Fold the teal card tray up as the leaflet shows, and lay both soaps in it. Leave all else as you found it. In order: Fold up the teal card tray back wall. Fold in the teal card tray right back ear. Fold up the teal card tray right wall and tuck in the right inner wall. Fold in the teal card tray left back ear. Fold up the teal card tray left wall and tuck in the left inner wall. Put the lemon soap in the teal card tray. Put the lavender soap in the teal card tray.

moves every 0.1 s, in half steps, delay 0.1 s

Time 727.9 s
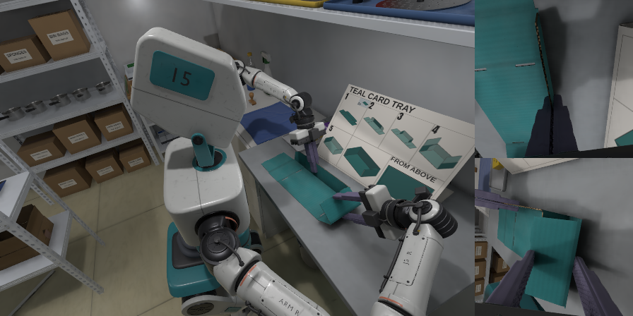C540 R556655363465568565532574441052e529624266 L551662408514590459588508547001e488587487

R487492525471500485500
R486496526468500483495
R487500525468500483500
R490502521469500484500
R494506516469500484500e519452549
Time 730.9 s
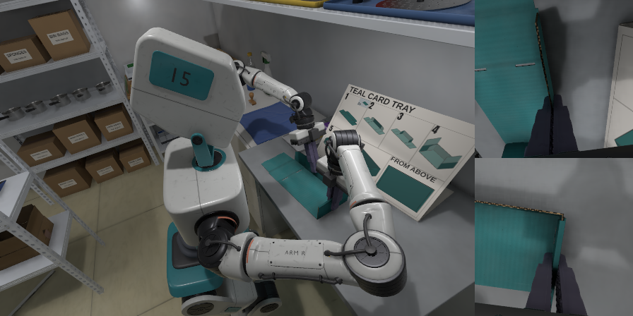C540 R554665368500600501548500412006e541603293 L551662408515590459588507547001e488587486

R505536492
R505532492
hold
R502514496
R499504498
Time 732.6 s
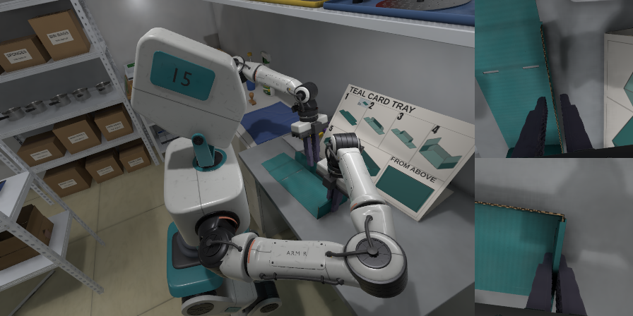C540 R554667368500600500548500412006e541603293 L549652414505597478588506547020e489577477

Re498492501 L478478571510532501500e473504529
R500504500 L485502578504538500500e476520544
R500508500 L492518566503538498500
L496548538505538497500
L493572511505538497500
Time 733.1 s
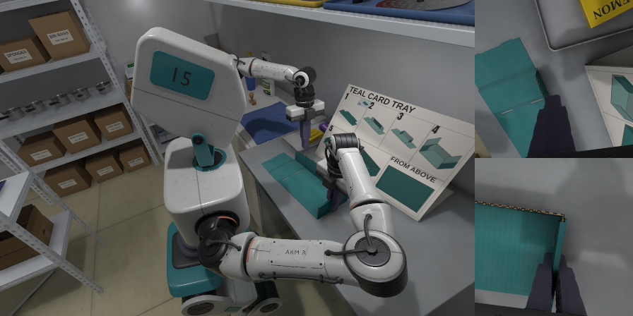C540 R554667368500600501548500412006e541602293 L545650431501599485598502519000e484582486

L475568494506538498500
L455546486505538497500
L451522474502538496500
L456508464503538498500e498490494
L471502454502536496500
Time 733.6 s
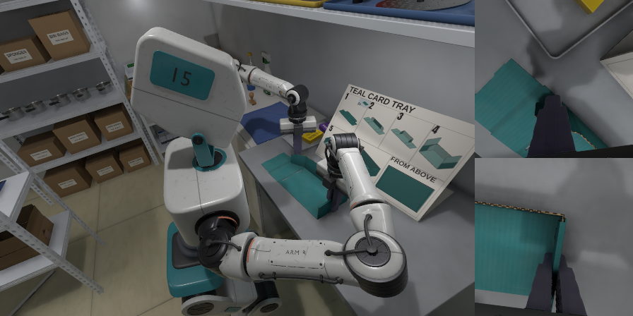C540 R554667368500600500548500412006e541602293 L536663428500599489598498482000e484585488

L486500448501536494500
L502502447501538494500
L516502450498538494500
L529500460497538492500
L537500469497536492500
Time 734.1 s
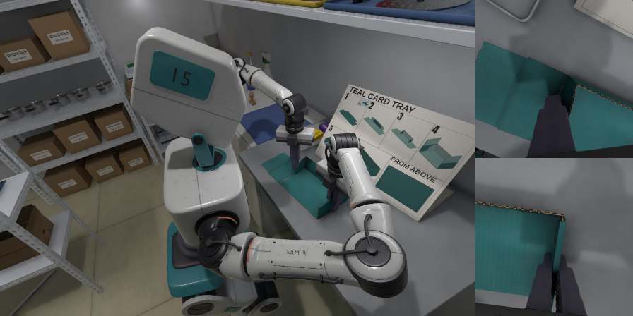C540 R554667368500600501548500412006e541602293 L535663414502600491585493448000e492584481

L538500478496536490500e519508485
L533500489498536489500
L525500494498536489500
L508500495496536490500
L470500486501534494500
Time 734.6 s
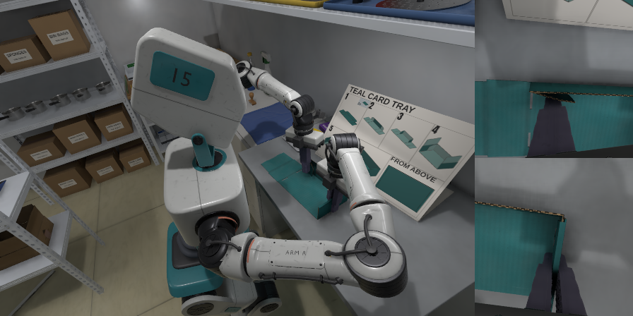C540 R554667368500600501548500412006e541602293 L543663410507599487561486422000e495588480

L432500479505526497500
L417502496511514502500e479478504
L421502524514504508500e472476508
L435502558515500509500e464490525
L449502587515500509500e454506543
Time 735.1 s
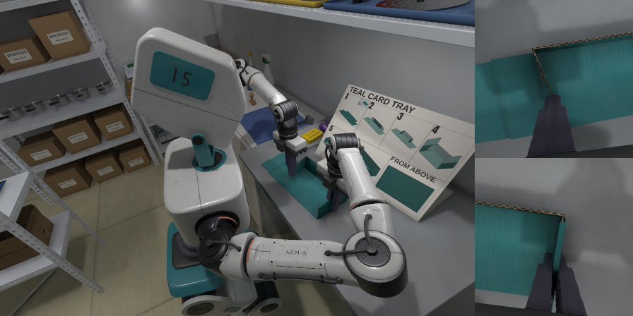C540 R554667368500600501548500412006e541602293 L525663411504600494547493412000e489584483

L457504601510500508500e439522560
L464506603e425536571
L467508604501506502500e417548571
L471508599501514502500e420552560
L478514571501516502500
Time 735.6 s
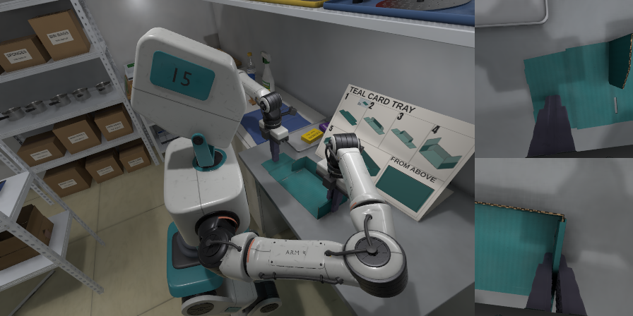C540 R554667368500600500548500412006e541602293 L514664438501600499544499410000e468595502

L488520536501514502500
L495524515504508502500
L502522499
L509512487
L512508481
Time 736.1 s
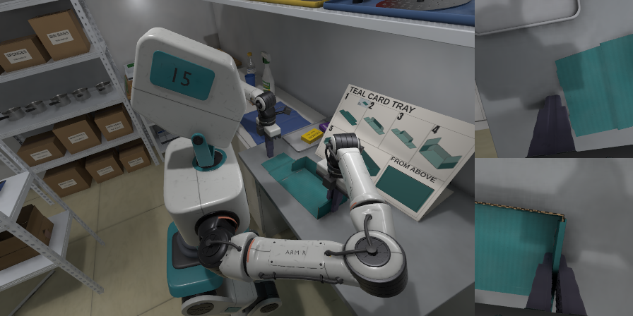C540 R554667368500600500548500412006e541602293 L512668446500600501536501407000e466598504

L512508481
L509506487
hold
hold
L505502492
L504496495497500495500
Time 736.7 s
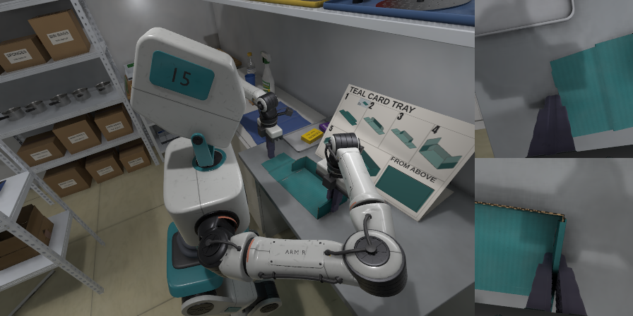C540 R554667368500600500548500412006e541602293 L513668444499600502536502407000e468597503

L504490495503500486500
L504486495510498475500
L504484495513494468500
L506484494511488469500e486474492
L504484495505480478500
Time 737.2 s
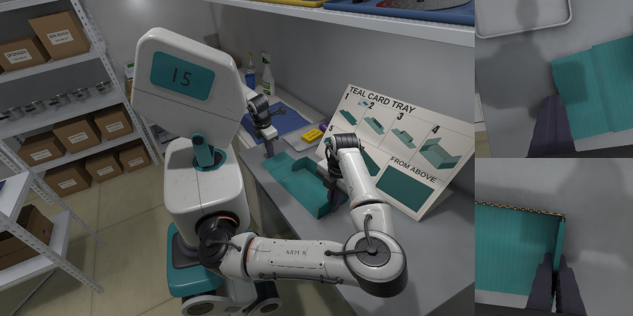C540 R554667367500600500548500412006e541602293 L513665444518598510539502408000e464593502

L503482493496474490500
L503480493490482506500
L505478492487494520500
L506476491484502527500
L507474489484504527500
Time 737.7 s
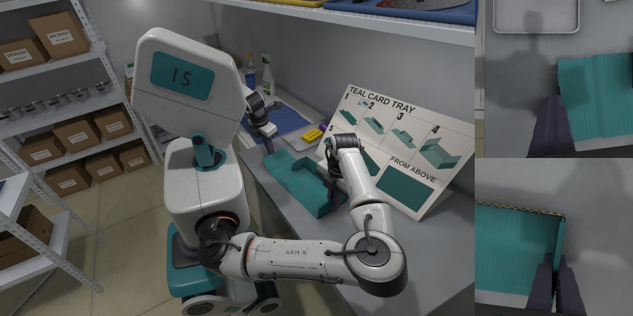C540 R554667367500600500548500412006e541602293 L513660442513599508552500415000e466592501

L509474485488506519500
L511474484492508510514
L511476484491506501510
L511482484490502495520
L510494482485500491500e479508511
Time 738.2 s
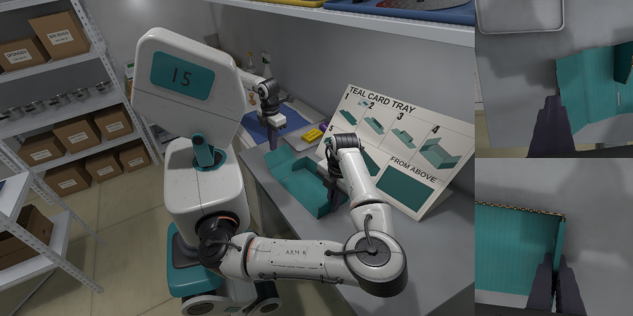C540 R554667367500600500548500412006e541602293 L515653438502600497547497412000e468591500

L512506481478500488532
L511522484474500486500
L509532485471500485527
L510520479469500484500
L514500474469500484512
